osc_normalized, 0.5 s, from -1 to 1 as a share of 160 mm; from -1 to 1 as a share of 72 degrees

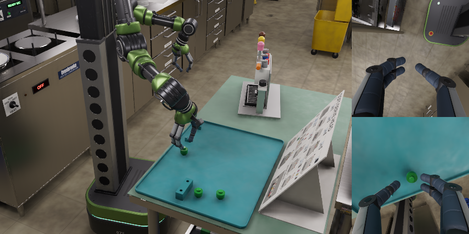R 422 -511 960, -1 -2 -100, -52 -85 2, 42, tips 0 -30 146, 12 29 147, -12 29 146. L 250 226 911, 19 1 -98, -98 -4 -19, 20, tips 0 19 145, 12 -18 147, -12 -18 147. Base. Camera 680 -1668 1772, -21 83 -51, 97 24 0

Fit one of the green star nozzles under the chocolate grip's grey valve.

[-0.001, 0.013, 0.001, 0.000, 0.000, 0.000, 0.34, 0.000, 0.000, 0.000, 0.000, 0.000, 0.000, 0.000, 0.000, 0.000, 0.000, 0.000, 0.000, 0.000, 0.000, 0.000, 0.67, 0.000, 0.000, 0.000, 0.000, 0.000, 0.000, 0.000, 0.000, 0.000, 0.000, 0.000, 0.000]
